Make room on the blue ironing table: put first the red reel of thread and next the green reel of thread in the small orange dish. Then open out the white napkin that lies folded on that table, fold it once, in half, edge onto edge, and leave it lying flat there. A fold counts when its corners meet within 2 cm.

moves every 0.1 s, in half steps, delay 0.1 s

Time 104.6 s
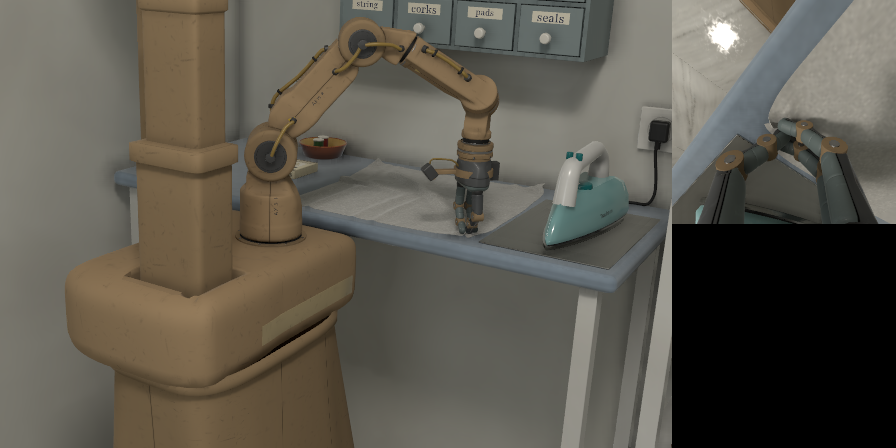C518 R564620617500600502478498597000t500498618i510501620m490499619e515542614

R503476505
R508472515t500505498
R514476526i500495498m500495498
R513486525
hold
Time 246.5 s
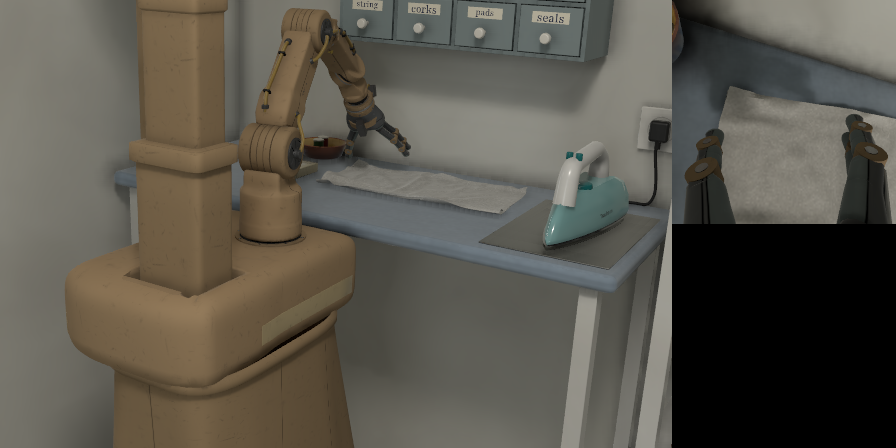C518 R527609717531582548594482471106t500436622i510563623m490562623e492541644

R427462459490492515500
R424462459487492515500
R424464462484492515500
R424464462481492512500
R424462462479492511500
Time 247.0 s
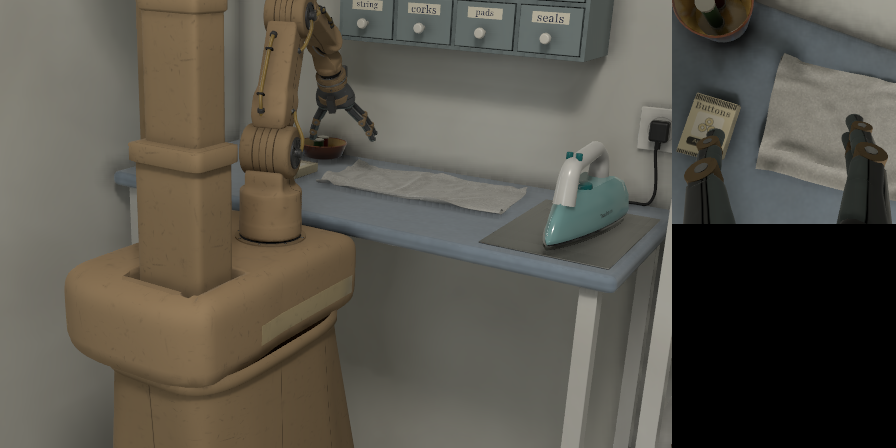C518 R508598707518589542597491478106t500436622i510563623m490562623e485534633

R424462462481492512500
R423462464481492512500
R427464465481492512500
R439470470484494512500
R453478477486494509500
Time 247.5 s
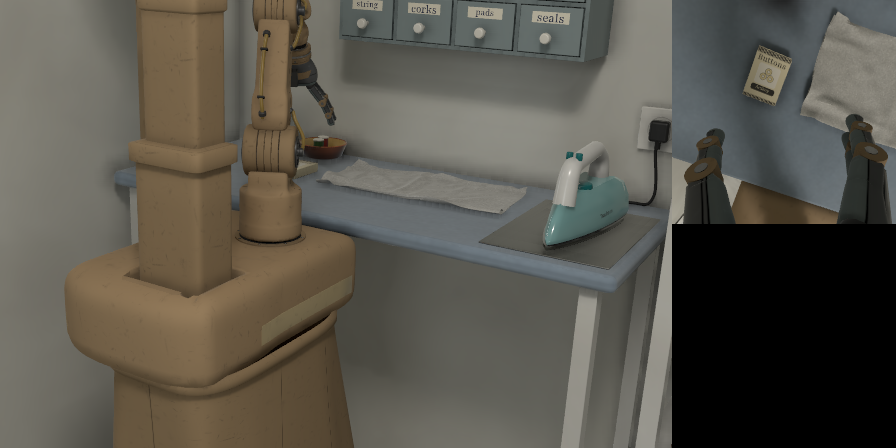C518 R486588696506596526599497486106t500436622i510563623m490562623e480532628

R474488487
hold
hold
hold
hold
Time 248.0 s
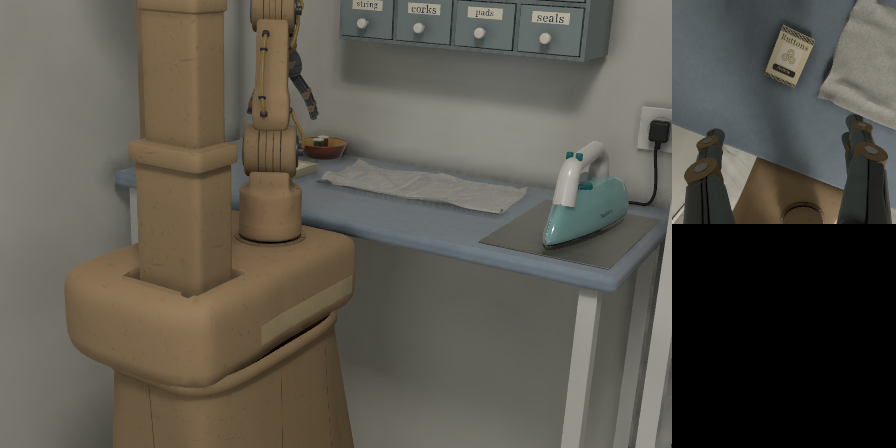C518 R479585693502598521599500489106t500436622i510563623m490562623e479532628

hold
hold
hold
hold
hold
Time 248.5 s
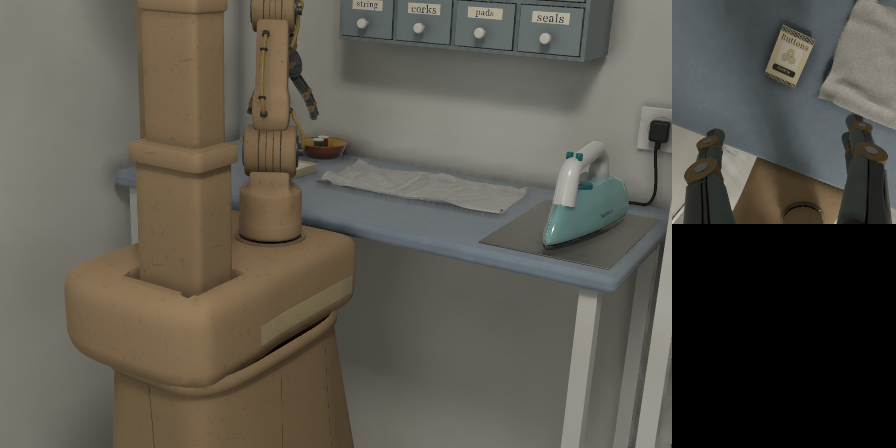C518 R479585693502598521599500489106t500436622i510563623m490562623e479532628

hold
hold
hold
hold
hold
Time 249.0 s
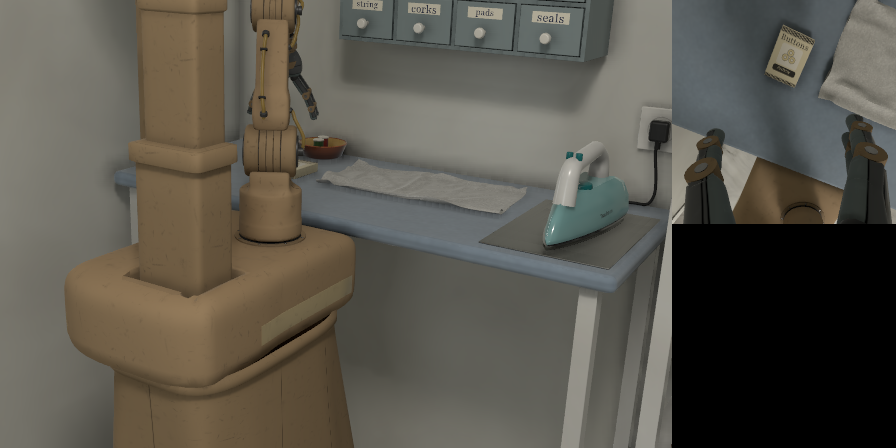C518 R479585693502598521599500489106t500436622i510563623m490562623e479532628

done
